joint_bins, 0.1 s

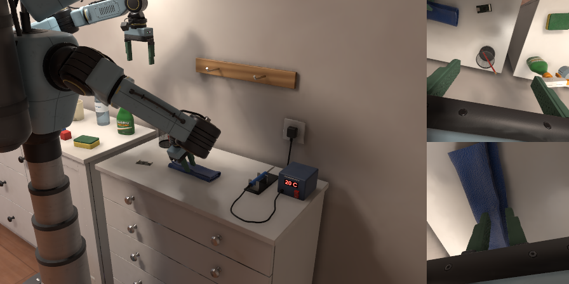R joints 41 50 -73 111 33 -71 -25, 423 -228 38, 38 -1 -93, -93 1 -38, 24. L joints 100 18 -81 80 97 -104 64, 484 63 390, 0 0 -100, 0 100 0, 110. Torso joints 366. Camera -545 -1043 673, 74 54 -39, 59 -81 1

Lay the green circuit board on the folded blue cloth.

127 130 128 134 127 125 129 72 128 128 128 128 128 128 128 255 128
